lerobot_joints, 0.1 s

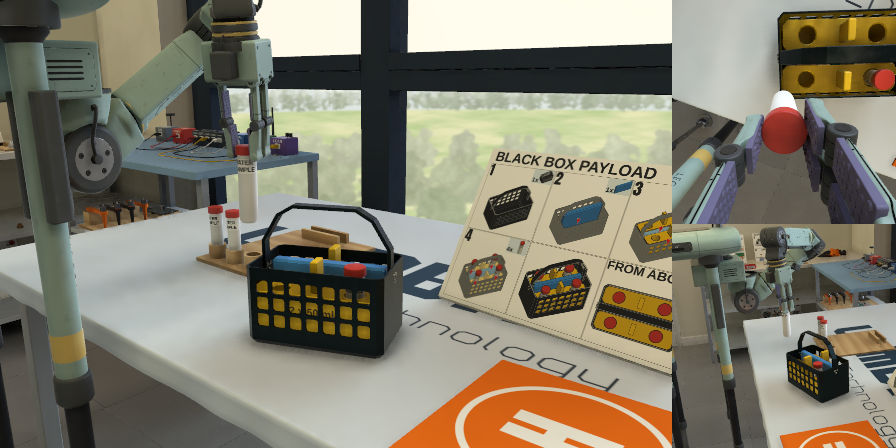R joints -3 121 56 123 49 103 -148, 331 -285 309, 10 4 -99, 28 -96 -1, 31. Torso joints 615. Base. Camera -305 -938 414, 77 59 -24, 61 -79 -1
{"j1.pos": -2.5, "j2.pos": 120.5, "j3.pos": 56.3, "j4.pos": 122.9, "j5.pos": 49.1, "j6.pos": 102.7, "j7.pos": -148.3, "grip.pos": 26, "t1.pos": 615.4, "forward.pos": 0.0, "left.pos": 0.0, "turn_left.pos": 0.0}

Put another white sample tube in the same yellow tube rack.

{"j1.pos": -0.7, "j2.pos": 118.6, "j3.pos": 62.5, "j4.pos": 121.6, "j5.pos": 54.7, "j6.pos": 100.5, "j7.pos": -147.2, "grip.pos": 19, "t1.pos": 615.1, "forward.pos": -0.1, "left.pos": -0.1, "turn_left.pos": 0.0}
